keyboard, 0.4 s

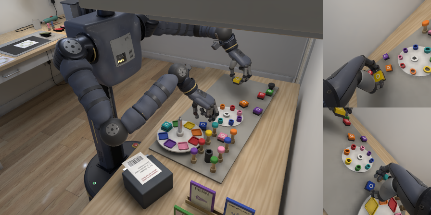R 147 610 794, -1 100 1, 96 1 -26, 37, tips 15 20 124, 24 73 125, 6 73 125, -10 40 66, -21 39 60. L 328 555 993, 0 100 0, -78 0 63, 25, tips 15 -25 124, 24 -64 126, 6 -65 125, -10 -43 56, -22 -42 51. Base. Camera 1479, -2 58 82, 100 4 0

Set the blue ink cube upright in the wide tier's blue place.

R> f16 s1 e1 x1 L> x15
